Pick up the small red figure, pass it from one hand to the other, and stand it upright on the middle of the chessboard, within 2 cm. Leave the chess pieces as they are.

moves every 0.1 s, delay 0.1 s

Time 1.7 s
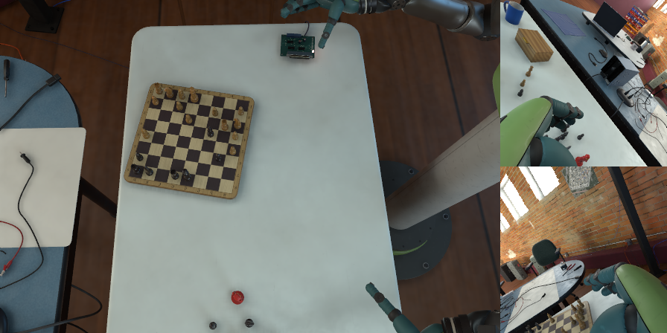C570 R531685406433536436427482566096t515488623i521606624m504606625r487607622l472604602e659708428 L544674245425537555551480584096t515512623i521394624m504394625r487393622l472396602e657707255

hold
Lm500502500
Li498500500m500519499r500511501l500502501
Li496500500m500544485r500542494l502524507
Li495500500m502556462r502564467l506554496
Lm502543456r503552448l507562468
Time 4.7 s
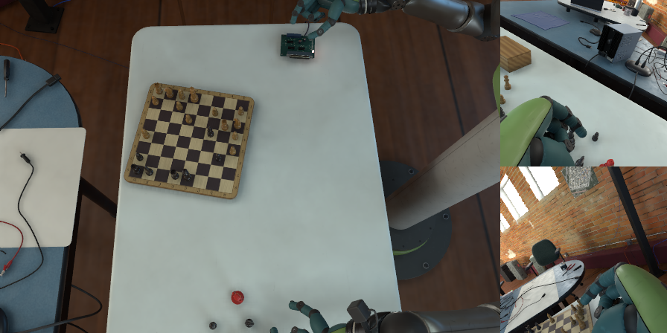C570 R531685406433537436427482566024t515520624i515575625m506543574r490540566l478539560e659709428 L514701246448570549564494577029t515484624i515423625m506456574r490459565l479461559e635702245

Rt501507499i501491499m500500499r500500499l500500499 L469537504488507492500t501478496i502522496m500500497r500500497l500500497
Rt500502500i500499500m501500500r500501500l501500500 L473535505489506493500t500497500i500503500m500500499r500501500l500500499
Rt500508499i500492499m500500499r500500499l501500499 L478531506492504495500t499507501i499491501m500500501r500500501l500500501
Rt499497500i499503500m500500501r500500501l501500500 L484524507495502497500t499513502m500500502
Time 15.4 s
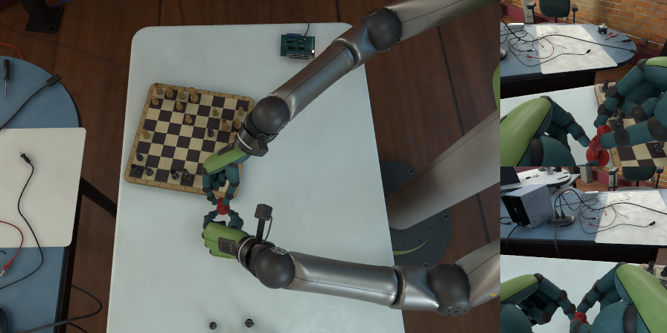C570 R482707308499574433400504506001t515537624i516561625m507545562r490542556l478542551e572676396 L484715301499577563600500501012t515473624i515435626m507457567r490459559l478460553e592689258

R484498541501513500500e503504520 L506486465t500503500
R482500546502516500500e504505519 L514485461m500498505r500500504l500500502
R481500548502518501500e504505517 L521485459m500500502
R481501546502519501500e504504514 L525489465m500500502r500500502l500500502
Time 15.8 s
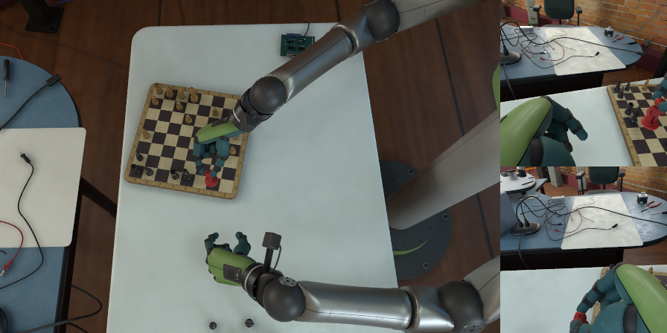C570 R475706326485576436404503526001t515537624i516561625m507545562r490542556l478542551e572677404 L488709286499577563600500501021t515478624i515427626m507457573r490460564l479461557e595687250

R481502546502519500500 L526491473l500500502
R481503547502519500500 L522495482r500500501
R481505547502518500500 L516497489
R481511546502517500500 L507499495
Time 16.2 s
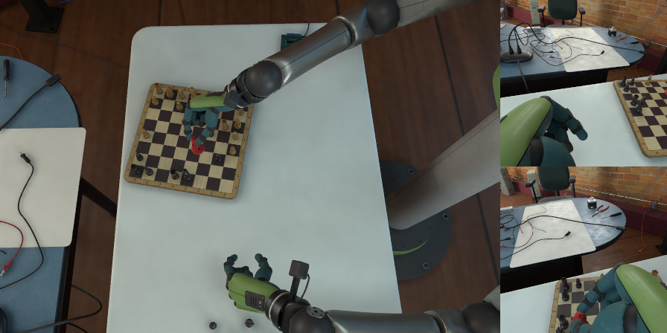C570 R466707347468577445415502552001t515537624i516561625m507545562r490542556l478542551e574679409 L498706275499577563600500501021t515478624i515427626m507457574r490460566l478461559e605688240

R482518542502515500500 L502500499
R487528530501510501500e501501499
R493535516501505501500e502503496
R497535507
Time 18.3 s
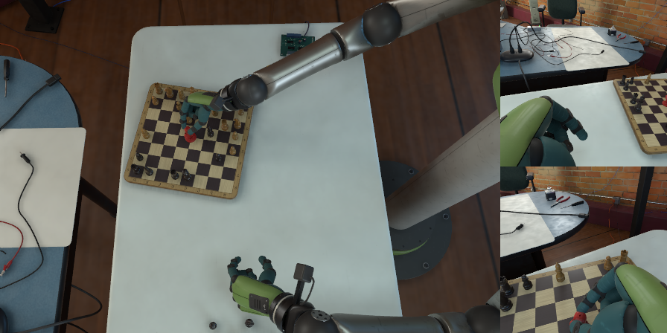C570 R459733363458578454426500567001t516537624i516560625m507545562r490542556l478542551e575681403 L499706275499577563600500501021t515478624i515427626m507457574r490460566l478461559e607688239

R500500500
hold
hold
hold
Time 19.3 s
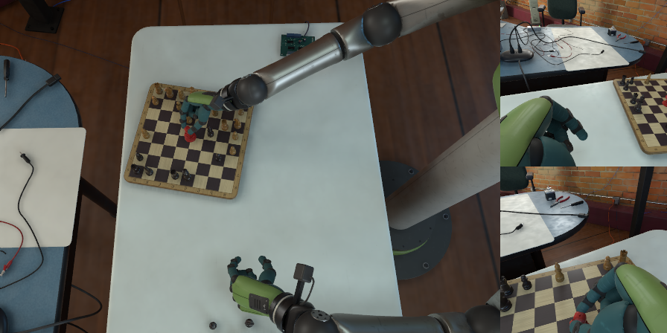C570 R459733363458578454426500567002t516536625i516561625m507545562r490543556l478542551e575681403 L499706275499577563600500501021t515478624i515427626m507457574r490460566l478461559e607688239

Rt500498500i500502500
R501499501t500498500i500502500
R503493502t500495500i500504500m500500501l500500501
R504487504499500500500t500488500i500510500m500500502r500498503l500500503
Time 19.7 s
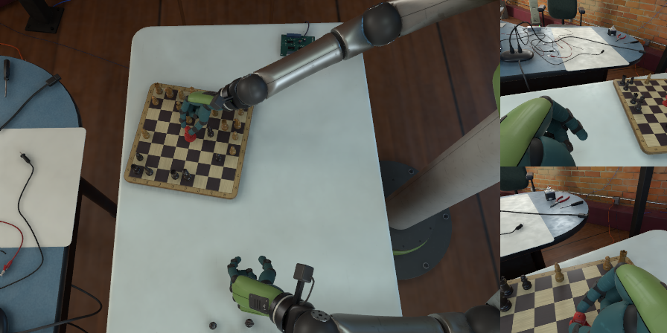C570 R459733364458578454426500567005t516534625i516563625m507545562r490542556l478542550e575681403 L499706275499577563600500501021t515478624i515427626m507457574r490460566l478461559e607688239

R507479506t500486500i500511500m500498507r500499506l501497504
R511473509499500501500i499508500m500498508r500499505l500499504
R519468511m500498508l501497504
R526466513498500501500m499500506r500500502l501498503
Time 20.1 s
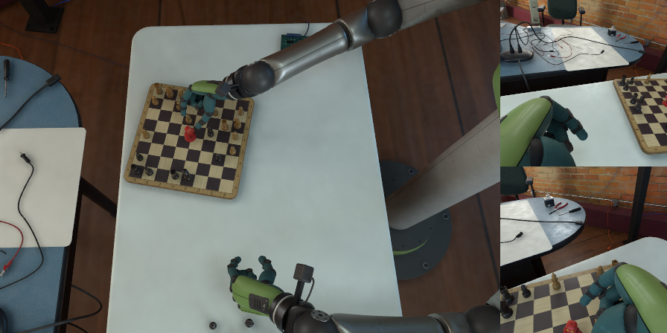C570 R463723367457577453426500568023t516520625i515574625m507543570r490540561l478540555e578684411 L499706275499577563600500501021t515478624i515427626m507457574r490460566l478461559e607688239

R533466513498500502500r500500502l501499503e519509537
R539470512498499502500r500500502
R542475510498499501500m500501501r500500502
R541480508498500501500r500500502l500500501
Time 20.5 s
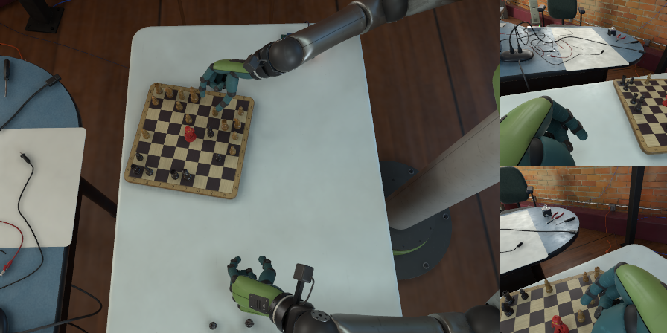C570 R478708372455575451426499568025t516519625i515575625m506543574r490540564l479539558e586688426 L499706275499577563600500501021t515478624i515427626m507457574r490460566l478461559e607688239

R532487505r500500502l500500501
R522492504499499500500e512502515
R510497502e505499509
hold
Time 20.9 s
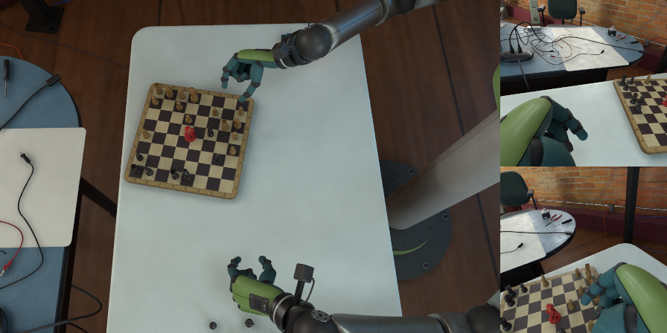C570 R490703375454573450426500567025t516519625i515575625m506543574r490540566l478539559e595691435 L499706275499577563600500501021t515478624i515427626m507457574r490460566l478461559e607688239

hold
R500500500
hold
hold
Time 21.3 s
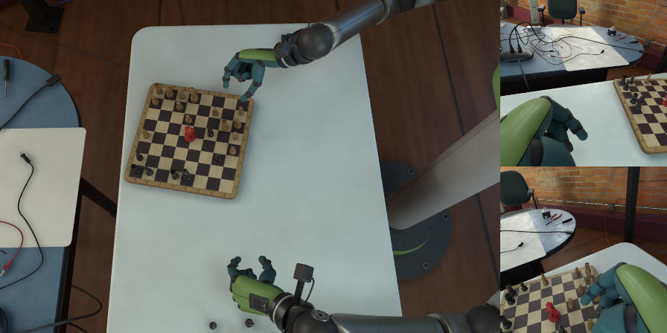C570 R491703374454573450426500567025t516519625i515575625m506543574r490540566l478539559e595691435 L499706275499577563600500501021t515478624i515427626m507457574r490460566l478461559e607688239

hold
hold
hold
hold
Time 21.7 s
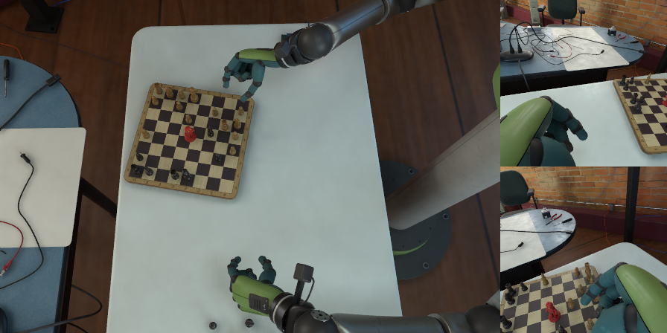C570 R491703375454573450426500567025t516519625i515575625m506543574r490540566l478539559e595691435 L499706275499577563600500501021t515478624i515427626m507457574r490460566l478461559e607688239

done
